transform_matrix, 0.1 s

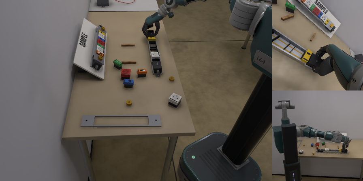R 105 -702 39, 1 -1 -100, 90 -44 1, 34, tips 14 22 124, 24 71 125, 6 71 125, -10 43 56, -22 42 51. Base. Camera 790 294 744, -36 -61 -70, -87 49 2
matrix: 0.440 0.898 0.005 0.105 0.898 -0.440 -0.005 -0.702 -0.002 0.007 -1.000 0.039; gripper: 0.034; thumb: 0.014 0.022 0.124; index: 0.024 0.071 0.125; middle: 0.006 0.071 0.125; ring: -0.010 0.043 0.056; little: -0.022 0.042 0.051
base: 0.000 0.000 0.000

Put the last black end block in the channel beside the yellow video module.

matrix: 0.432 0.902 0.006 0.107 0.902 -0.432 -0.004 -0.702 -0.001 0.007 -1.000 0.036; gripper: 0.019; thumb: 0.016 0.049 0.116; index: 0.023 0.059 0.122; middle: 0.005 0.058 0.121; little: -0.021 0.042 0.051
